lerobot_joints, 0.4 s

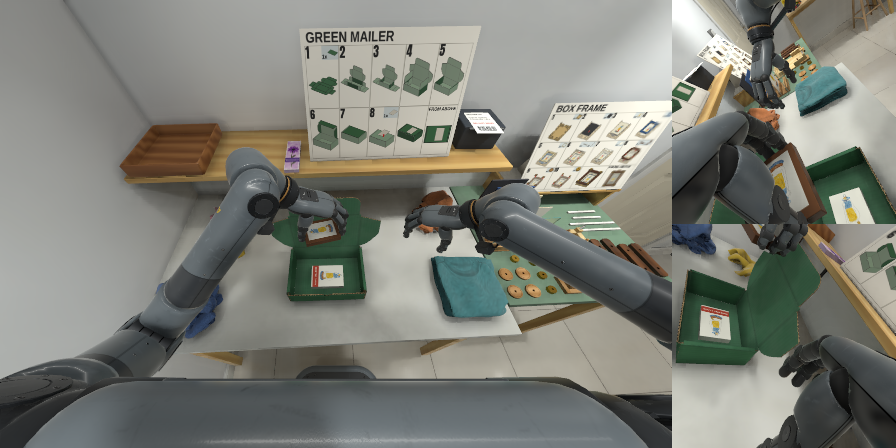R joints -1 75 -15 131 75 -52 -13, 456 -239 205, 0 0 -100, 60 80 0, 75, tips 17 1 124, 28 92 125, 6 92 125, -17 92 121. L joints 19 27 -25 133 55 -93 -14, 432 34 274, 1 -3 -100, -27 96 -3, 78, tips 17 1 125, 28 -93 125, 6 -94 125, -17 -94 121. Torso joints 769. Base. Head 0 53. Camera 124 0 715, 60 0 -80, 0 -100 0
{"right_j1.pos": -0.7, "right_j2.pos": 74.8, "right_j3.pos": -15.5, "right_j4.pos": 131.0, "right_j5.pos": 75.3, "right_j6.pos": -51.8, "right_j7.pos": -12.6, "right_grip.pos": 78, "right_thumb_x.pos": 16.7, "right_thumb_y.pos": 1.1, "right_thumb_z.pos": 123.6, "right_index_x.pos": 27.7, "right_index_y.pos": 92.1, "right_index_z.pos": 124.6, "right_middle_x.pos": 5.6, "right_middle_y.pos": 92.2, "right_middle_z.pos": 124.5, "right_ring_x.pos": -16.6, "right_ring_y.pos": 92.0, "right_ring_z.pos": 120.8, "left_j1.pos": 18.7, "left_j2.pos": 26.7, "left_j3.pos": -25.2, "left_j4.pos": 133.1, "left_j5.pos": 54.8, "left_j6.pos": -92.7, "left_j7.pos": -13.6, "left_grip.pos": 82, "left_thumb_x.pos": 16.5, "left_thumb_y.pos": 1.3, "left_thumb_z.pos": 124.8, "left_index_x.pos": 27.8, "left_index_y.pos": -93.1, "left_index_z.pos": 125.2, "left_middle_x.pos": 5.6, "left_middle_y.pos": -94.0, "left_middle_z.pos": 124.9, "left_ring_x.pos": -16.8, "left_ring_y.pos": -94.2, "left_ring_z.pos": 121.2, "t1.pos": 768.8, "forward.pos": 0.0, "left.pos": 0.0, "turn_left.pos": 0.0, "pan.pos": 0.0, "tilt.pos": 53.0}

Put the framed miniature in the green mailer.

{"right_j1.pos": -0.7, "right_j2.pos": 74.9, "right_j3.pos": -15.3, "right_j4.pos": 131.1, "right_j5.pos": 75.5, "right_j6.pos": -51.8, "right_j7.pos": -12.6, "right_grip.pos": 78, "right_thumb_x.pos": 16.8, "right_thumb_y.pos": 1.4, "right_thumb_z.pos": 123.5, "right_index_x.pos": 27.3, "right_index_y.pos": 92.3, "right_index_z.pos": 124.5, "right_middle_x.pos": 5.6, "right_middle_y.pos": 92.4, "right_middle_z.pos": 124.5, "right_ring_x.pos": -16.5, "right_ring_y.pos": 92.2, "right_ring_z.pos": 120.8, "left_j1.pos": 13.2, "left_j2.pos": 27.5, "left_j3.pos": -31.1, "left_j4.pos": 124.4, "left_j5.pos": 55.7, "left_j6.pos": -84.3, "left_j7.pos": -32.0, "left_grip.pos": 66, "left_thumb_x.pos": 18.8, "left_thumb_y.pos": -33.8, "left_thumb_z.pos": 124.7, "left_index_x.pos": 25.9, "left_index_y.pos": -70.1, "left_index_z.pos": 124.4, "left_middle_x.pos": 5.6, "left_middle_y.pos": -84.3, "left_middle_z.pos": 123.9, "left_ring_x.pos": -16.8, "left_ring_y.pos": -87.1, "left_ring_z.pos": 121.7, "t1.pos": 767.7, "forward.pos": 0.0, "left.pos": 0.0, "turn_left.pos": 0.0, "pan.pos": 0.0, "tilt.pos": 53.0}
